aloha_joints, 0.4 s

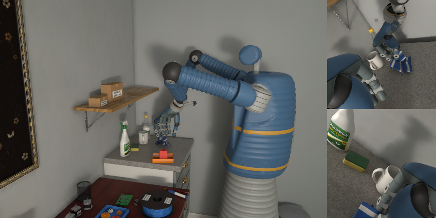R joints 121 1 -12 104 -39 25 32, 721 -344 942, 0 0 -100, 99 11 0, 0, tips 27 65 196, 37 88 200, 8 84 198, -22 82 194. L joints 111 18 61 116 -122 -44 76, 569 -79 1066, 0 0 -100, -77 64 0, 41, tips 27 -41 198, 37 -108 199, 7 -108 199, -22 -109 194. Torso joints 406. Camera 128 1709 1637, 26 -94 -21, -96 -27 0
[1.933, 0.317, 1.060, 2.020, -2.135, -0.776, 1.330, 0.27, 0.027, -0.041, 0.198, 0.037, -0.108, 0.199, 0.007, -0.108, 0.199, -0.022, -0.109, 0.194, 2.113, 0.009, -0.206, 1.807, -0.678, 0.435, 0.557, 0.00, 0.027, 0.065, 0.196, 0.037, 0.088, 0.200, 0.008, 0.084, 0.198, -0.022, 0.082, 0.194, 0.406]

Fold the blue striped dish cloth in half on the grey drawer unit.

[1.933, 0.317, 1.059, 2.020, -2.134, -0.776, 1.329, 0.26, 0.027, -0.042, 0.198, 0.037, -0.108, 0.199, 0.007, -0.108, 0.199, -0.022, -0.109, 0.194, 2.091, 0.107, -0.143, 1.752, -0.915, 0.437, 0.510, 0.00, 0.030, 0.084, 0.189, 0.036, 0.074, 0.194, 0.008, 0.079, 0.196, -0.022, 0.082, 0.194, 0.406]
